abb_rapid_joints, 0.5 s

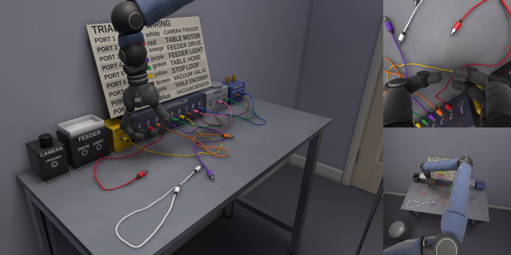R joints 94 32 -117 93 -70 6 129, 771 -211 79, -10 -5 -99, 93 36 -11, 20, tips 0 -22 158, 15 20 160, -15 21 160. Torso joints 795. Camera 329 552 505, 33 -85 -41, -93 -36 0
MoveAbsJ [93.9,31.7,-116.7,92.7,-70.4,5.6,129.3], vmax, fine, tool0;
g_MoveTo 19.8;
Set_thumb [0.0,-21.8,158.3];
Set_index [15.2,20.4,160.0];
Set_middle [-15.2,20.5,159.9];
Set_torso [794.9];

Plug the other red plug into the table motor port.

MoveAbsJ [89.0,29.8,-110.0,99.0,-70.1,-4.0,170.7], vmax, fine, tool0;
Set_thumb [0.0,-22.0,158.2];
Set_index [15.2,21.3,160.3];
Set_middle [-15.2,21.1,160.0];
Set_torso [793.0];
